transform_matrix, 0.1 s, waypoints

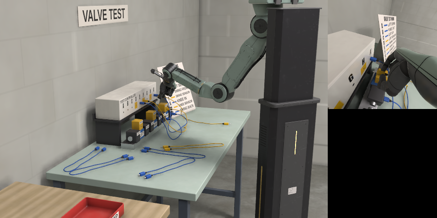R 728 267 170, 32 26 -91, 70 -71 5, 1, tips 20 41 128, 25 68 132, 8 54 75, -13 52 67. Base. Camera -1643 1250 748, 89 -38 -24, -39 -92 -1
matrix: 0.635 0.702 0.323 0.728 0.653 -0.711 0.260 0.267 0.412 0.046 -0.910 0.170; gripper: 0.001; thumb: 0.020 0.041 0.128; index: 0.025 0.068 0.132; middle: 0.008 0.054 0.075; ring: -0.013 0.052 0.067
base: 0.000 0.000 0.000

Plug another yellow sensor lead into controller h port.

matrix: 0.624 0.712 0.321 0.736 0.658 -0.701 0.274 0.276 0.421 0.040 -0.906 0.168; thumb: 0.024 0.060 0.118; index: 0.028 0.049 0.119
